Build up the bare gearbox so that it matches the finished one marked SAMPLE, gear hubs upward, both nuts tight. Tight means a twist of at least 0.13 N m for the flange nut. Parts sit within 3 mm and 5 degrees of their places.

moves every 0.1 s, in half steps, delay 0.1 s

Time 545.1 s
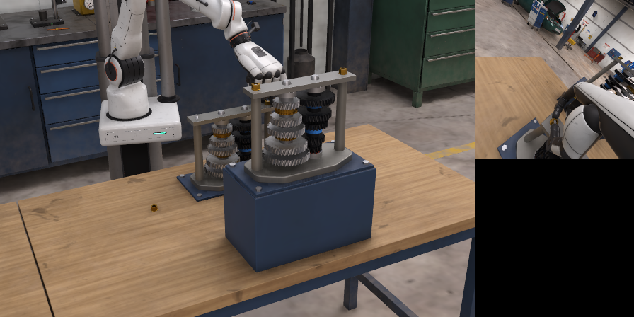C525 R516663689501600500575499434002t522550653i529583657m509563589r486561579l469560572e413582778

R496498499500506500500
hold
R497498500500502500500t507519490
R497498500500502500500
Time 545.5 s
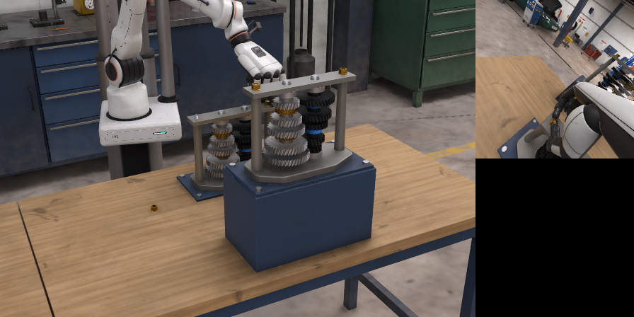C525 R516663689501600500572499431002t522550653i529583657m509563589r486561579l469560572e413582779

R497498500500504500500
R497498500500504500500
hold
R497498500500504500500
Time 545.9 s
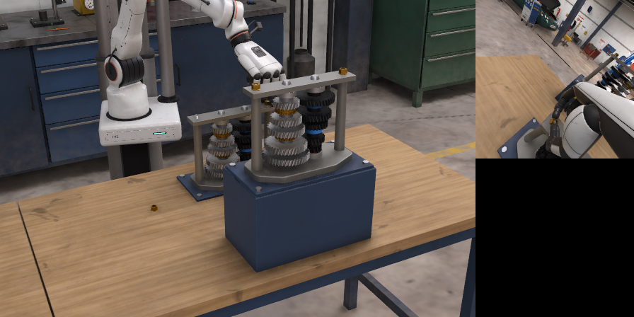C525 R516663689501600500571499430002t523550653i529583657m509563589r486561579l469560572e414582779

hold
hold
R497498500500504500500
hold
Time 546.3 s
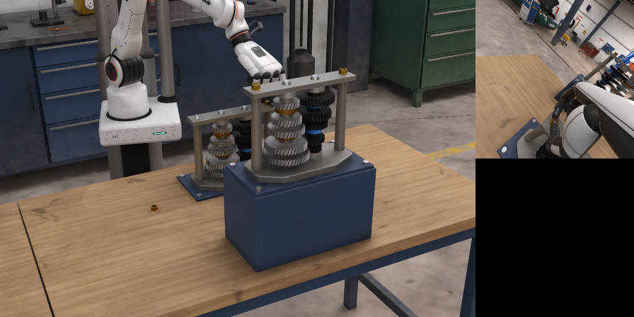C525 R516663689501600500570499429002t523550653i529583657m509563589r486561579l469560572e414582779

R496498499500504500500
hold
hold
R497498500500504500500
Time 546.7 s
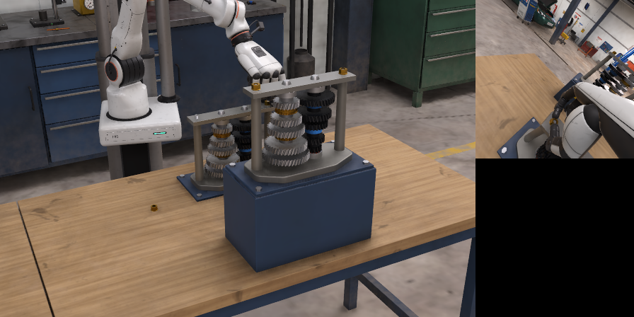C525 R516663689501600500568499427002t523550653i529583656m509563589r486561579l469560572e414582779

hold
R497498500500504500500
hold
R497498500501504499500t507520490
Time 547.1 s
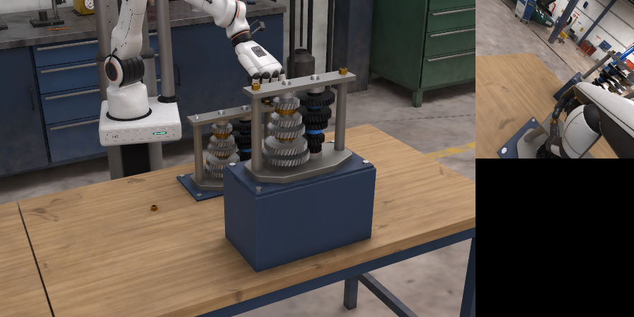C525 R516663689500600500567499426002t523550653i529583656m509563589r486561579l469560572e414582779

hold
hold
R497498500500504500500
hold
